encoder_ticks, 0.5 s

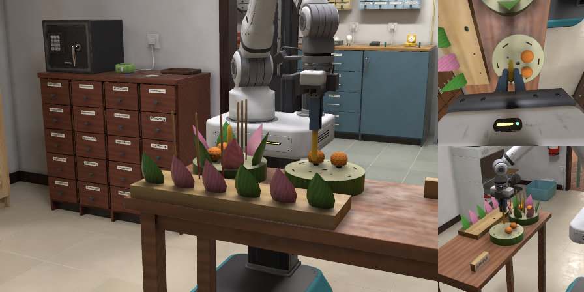R joints -38 26 101 0 52 127, 474 328 148, 0 0 -100, -100 -3 0, 12. Torso joints 455. Base. Camera 1652 672 388, -87 -43 -23, -44 90 -1
1611,2348,3199,2047,2644,3492,12,455,0,0,2048

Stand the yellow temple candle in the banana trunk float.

1577,2354,3225,2049,2612,3523,9,455,0,0,2048
